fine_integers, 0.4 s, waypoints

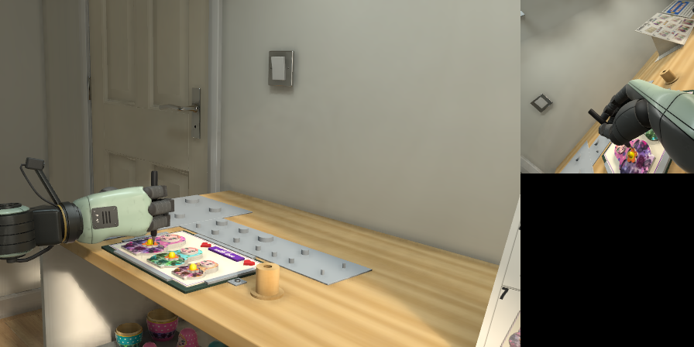R 379 -424 908, 97 22 -8, 23 -96 13, 5, tips 20 43 148, 27 68 149, 5 66 149, -16 63 145. Camera -414 -1090 1140, 86 48 -18, 49 -87 3
37862,-42402,90797,-22309,-4024,-20798,539,1960,4294,14800,2702,6849,14940,536,6636,14949,-1583,6323,14483

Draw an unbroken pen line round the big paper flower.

37952,-42381,90869,-22309,-4025,-20799,0,2110,6932,13774,2642,5246,14311,594,5663,14463,-1578,6164,14486
